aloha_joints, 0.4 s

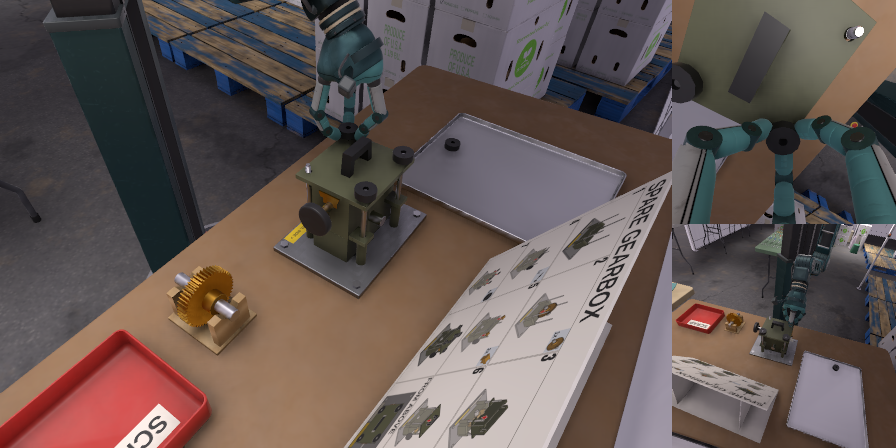R joints 60 -4 114 10 -72 165, 263 -285 165, 0 0 -100, -71 71 0, 24, tips 0 -21 151, 18 10 151, -16 9 150. Torso joints 805. Base. Camera 120 -893 571, 14 69 -70, 98 -19 1
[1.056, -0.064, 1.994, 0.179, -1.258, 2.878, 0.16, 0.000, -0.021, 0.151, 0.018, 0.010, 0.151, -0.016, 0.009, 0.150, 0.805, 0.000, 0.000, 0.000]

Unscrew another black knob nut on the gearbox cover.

[1.159, -0.009, 1.948, 0.514, -1.455, 2.348, 0.20, 0.000, 0.015, 0.125, -0.024, -0.014, 0.111, 0.024, -0.014, 0.112, 0.805, 0.000, 0.000, 0.000]
